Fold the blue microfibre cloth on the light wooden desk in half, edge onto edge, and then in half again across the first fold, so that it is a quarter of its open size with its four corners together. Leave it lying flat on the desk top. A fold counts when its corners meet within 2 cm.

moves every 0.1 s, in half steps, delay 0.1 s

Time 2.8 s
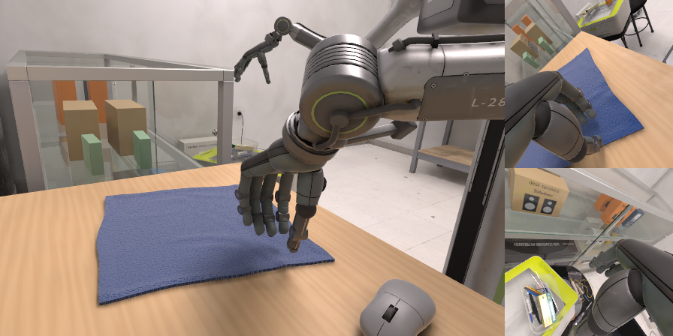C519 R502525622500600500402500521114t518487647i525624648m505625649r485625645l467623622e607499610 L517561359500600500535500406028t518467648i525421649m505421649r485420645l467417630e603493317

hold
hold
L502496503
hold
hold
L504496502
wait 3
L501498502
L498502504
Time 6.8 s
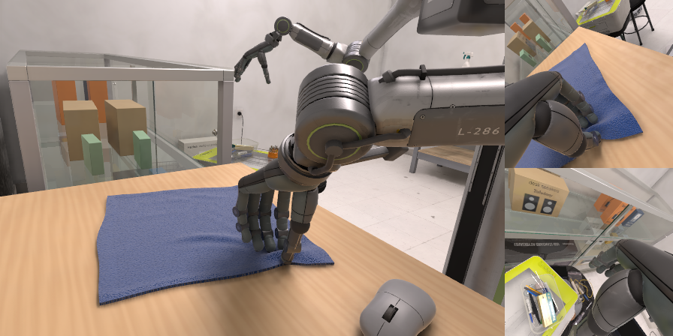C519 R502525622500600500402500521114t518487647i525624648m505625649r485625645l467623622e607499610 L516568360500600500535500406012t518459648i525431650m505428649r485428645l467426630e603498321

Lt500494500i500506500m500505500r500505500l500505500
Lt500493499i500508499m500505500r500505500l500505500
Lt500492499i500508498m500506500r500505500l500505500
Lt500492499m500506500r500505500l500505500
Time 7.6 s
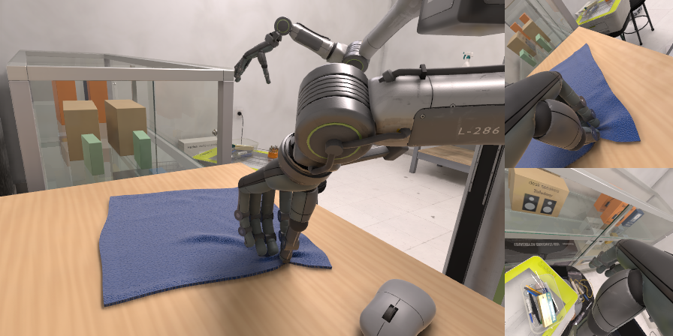C519 R502525622500600500402500521114t518487647i525624648m505625649r485625645l467623622e607499610 L516568360500600500535500406000t517456649i526438650m505438650r485441645l467438630e603498321

Lt505457480i497523490m501511494
L502492503
L501482506
L499468510
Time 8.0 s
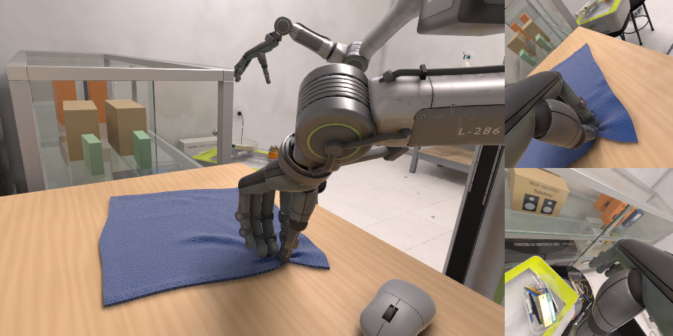C519 R502525622500600500402500521114t518487647i525624648m505625649r485625645l467623622e607499610 L516568360500600500536500407000t517452649i526439650m505439649r485443645l467440630e603498321

L496458516m500510495
L496462514
hold
L500490504i497520490
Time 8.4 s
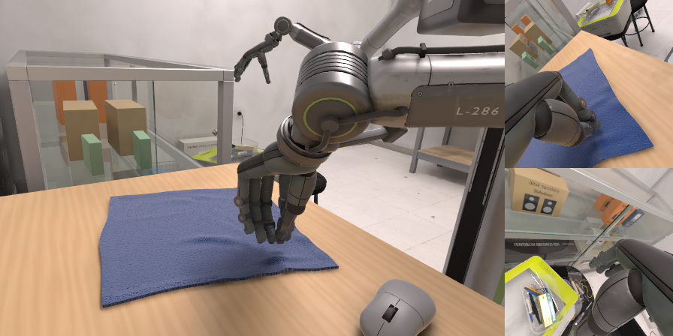C519 R502525622500600500402500521114t518487647i525624648m505625649r485625645l467623622e607499610 L516562362500600500535500407000t515444646i526442649m504440649r485443645l467440630e602496319

Lt503505502i499497500m501500500r500496500l500497500
Ll500496500
Lt503503501i500500499
Lt504491497i499507498m501503498
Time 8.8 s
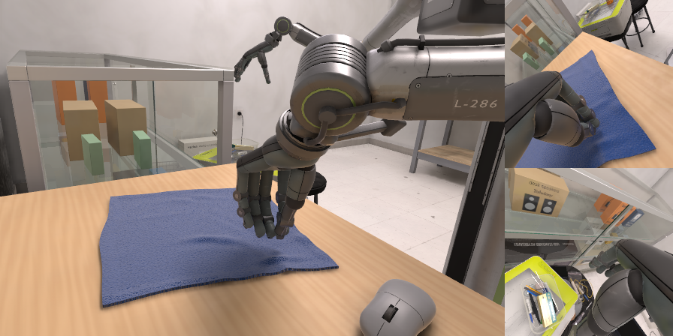C519 R502525622500600500402500521114t518487647i525624648m505625649r485625645l467623622e607499610 L515561362500600500535500406000t515447647i525438650m504439650r485440645l467438630e601495319

Lt504489496i499508497m501504498
Lt503495497i499505498m500502498
Lt502500499i500502499m500501499
Lt502502500i500501500
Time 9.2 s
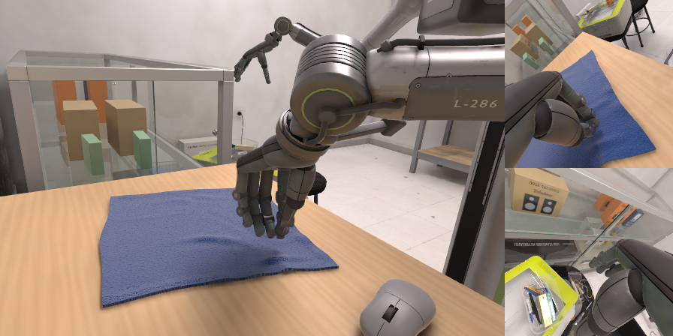C519 R502525622500600500402500521114t518487647i525624648m505625649r485625645l467623622e607499610 L515561362500600500535500406000t516446647i525438649m504439650r485439645l467436630e601495319

Lt502500500i500502500
L503498501t501501500i500501500m500499500r500499500l500499500
L504496495503500501500t501509501i501493501m500493501r500493500l500493501
L505498488t501519501i502484501m499482502r500489500l500485500
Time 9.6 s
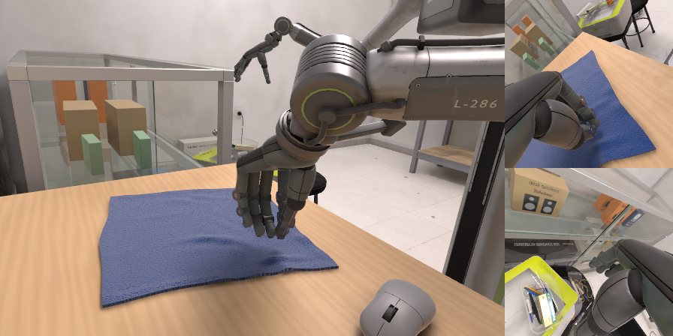C519 R502525622500600500402500521114t518487647i525624648m505625649r485625645l467623622e607499610 L515561362500600500535500407000t516448646i526438650m504439649r485439645l467436630e601495319

L506502483t501522501i502480500m500486500r500483500l499484500
L505508481503502501500i499485499m500487499l501489499
L505514485t500507500i498493499m501494499r500491500l501493500
L505516488503502501500t501502500i498499500
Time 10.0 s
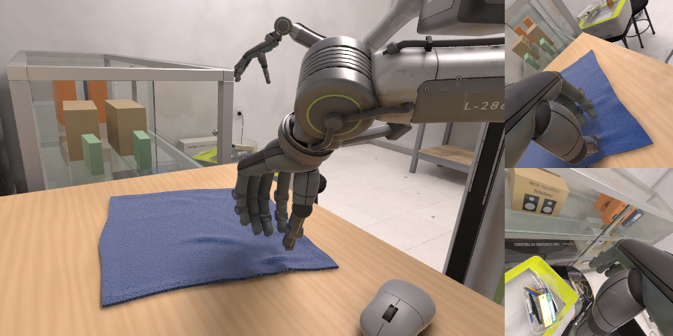C519 R502525622500600500402500521114t518487647i525624648m505625649r485625645l467623622e607499610 L516562360500600501535501406030t517469648i527419650m504422650r485422645l466419630e602494318

L503516494t501500500i499501500l500498500
L502514496503502501500
L503510501
L503506501503502501500t500499501m500501500
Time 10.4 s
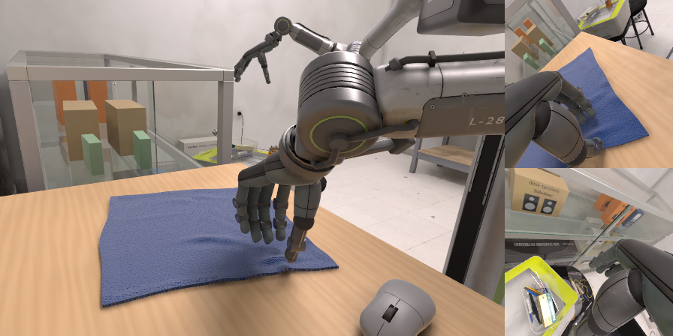C519 R502525622500600500402500521114t518487647i525624648m505625649r485625645l467623622e607499610 L516565358499600503534503406034t517471648i525418650m505418649r485419645l467416630e602495319

hold
L501500502501500502500
hold
hold
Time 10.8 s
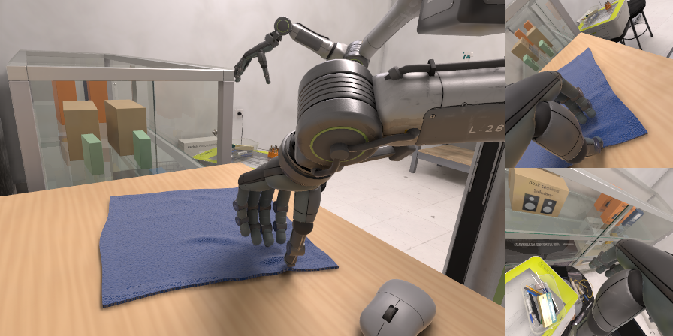C519 R502525622500600500402500521114t518487647i525624648m505625649r485625645l467623622e607499610 L516566358499600504533504406033t517470648i525419650m505419649r485419645l467416630e602496319

hold
L503500501
L503504501498500501500
L503508501
L503510501
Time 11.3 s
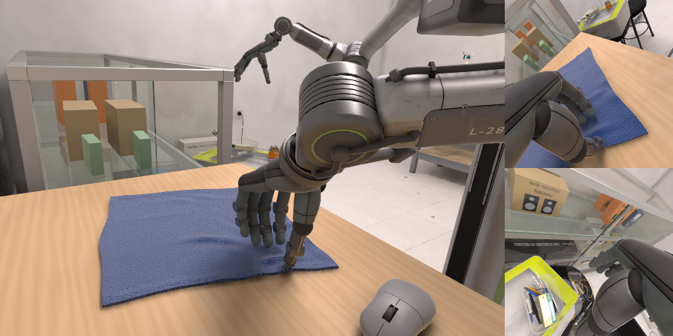C519 R502525622500600500402500521114t518487647i525624648m505625649r485625645l467623622e607499610 L516566358499600504534504406033t518470648i525419650m505419649r485419645l467416630e602496319

L503512501
L503512501
L501512502
L501498502
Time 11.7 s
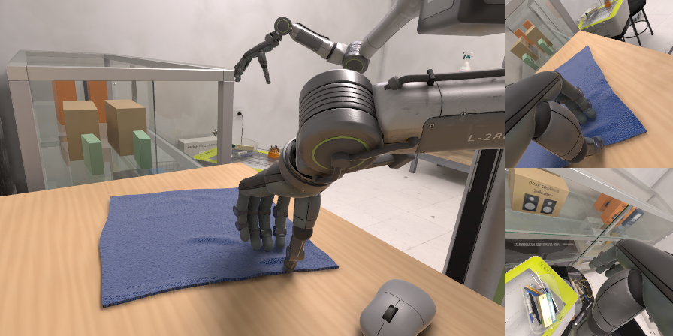C519 R502525622500600500402500521114t518487647i525624648m505625649r485625645l467623622e607499610 L516568358498600503534504406032t517469648i525419650m505419649r485419645l467416630e603497320

Lt501500500
Lt501500499i500501499
hold
L503498501
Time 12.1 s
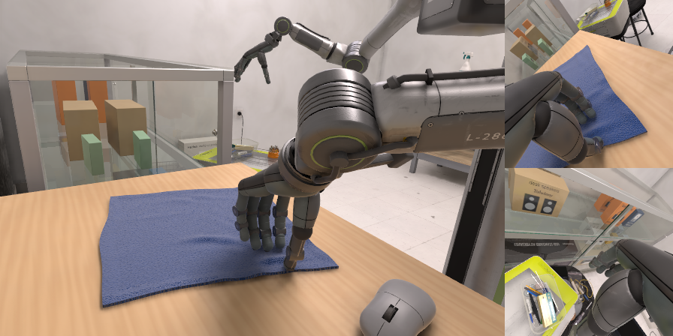C519 R502526622500600500402500521114t518487647i525624648m505625649r485625645l467623622e607499610 L516568358499600503534504406032t518470648i525419649m505420649r485419645l467416630e602497320

hold
hold
Li500499500m500501499r500501500l500501500
Lt500494499i500502500m500503499r500504500l500505500
L503500501t501482496i499509498m500506498r500506500l500506500
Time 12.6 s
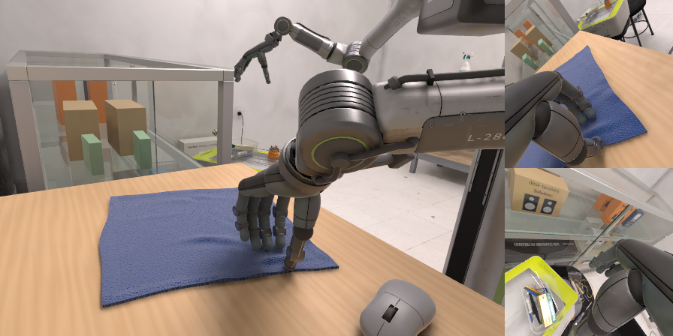C519 R502525622500600500402500521114t518487647i525624648m505625649r485625645l467623622e607499610 L516568358499600504534504406032t518469647i525419649m505420649r485419645l467417630e603497320

Lt503470491i499515496m500508498
Lt503470488i499517495m501509497r500504500l500503500
L501496502t502479491i500512496m501508498r500504500l500504500
L499488503t501489496i500509498m500507499r500504500l500505500
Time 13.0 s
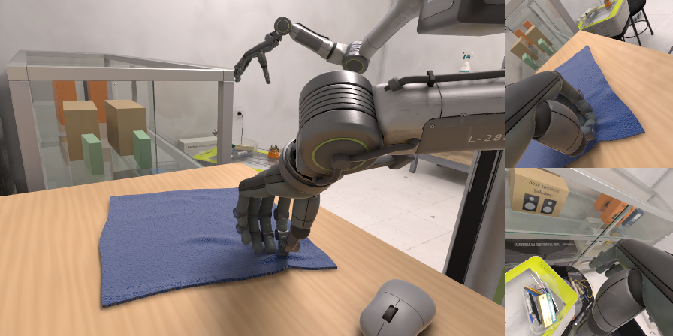C519 R502525622500600500402500521114t518487647i525624648m505625649r485625645l467623622e607499610 L516568358499600504534504406000t520442639i524432646m505430646r485425645l467423630e603497320

L499478505i500511497r500504500l500504500
L498464513t502489495i499513496m500504499r500504500l500504500
L499456517t502487494i499515495m500505499r500505500l500505500
L499464514t498517507i500495502m500495503r500502500l500502500
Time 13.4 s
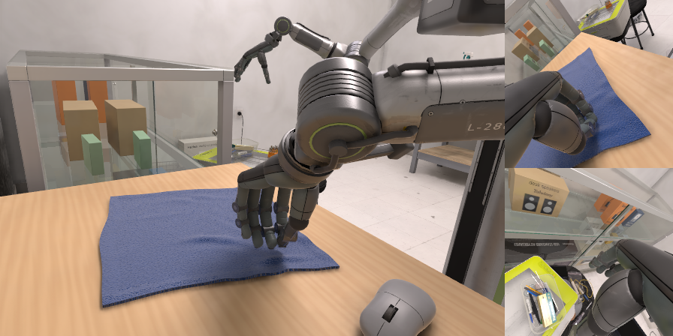C519 R502525622500600500402500521114t518487647i525624648m505625649r485625645l467623622e607499610 L516564359498600504534504406000t519441640i524432647m505435645r485431645l467428630e602496319

Lt498514508i501498502m500498504r500503500l500503500
Lt499511507i501501502m500500503r500506500l500506500
Lt500501503i500503501
Lt500495500i500506500m500505500l501504500
